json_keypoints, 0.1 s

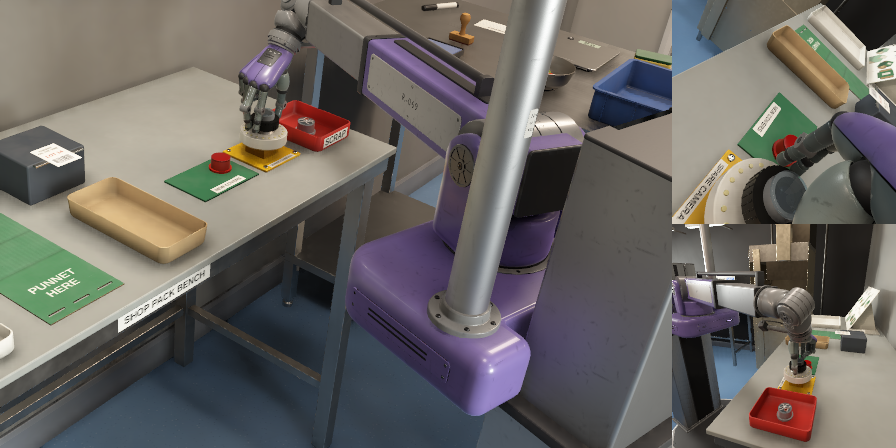R 672 -50 78, 1 0 -100, -31 95 -1, 68, tips 15 6 122, 24 89 123, 6 89 123, -9 31 78, -18 32 70. Base. Camera -555 883 776, 63 -59 -51, -63 -77 12
{"arm": {"points": [669.9, -49.7, 198.2, 685.3, -91.8, 78.5, 657.8, -8.2, 77.9], "thumb": [14.8, 6.1, 122.1], "index": [23.8, 89.2, 122.9], "middle": [6.4, 88.8, 123.0], "ring": [-8.6, 31.4, 78.4], "little": [-18.3, 31.8, 70.2]}, "base": [0.0, 0.0, 0.000]}

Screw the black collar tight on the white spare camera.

{"arm": {"points": [672.2, -49.4, 199.0, 693.3, -88.2, 79.0, 651.4, -10.6, 79.0], "thumb": [14.6, 6.1, 122.1], "index": [23.8, 89.2, 123.2], "middle": [6.0, 89.3, 122.9], "ring": [-8.6, 31.2, 78.0], "little": [-18.1, 32.0, 70.6]}}
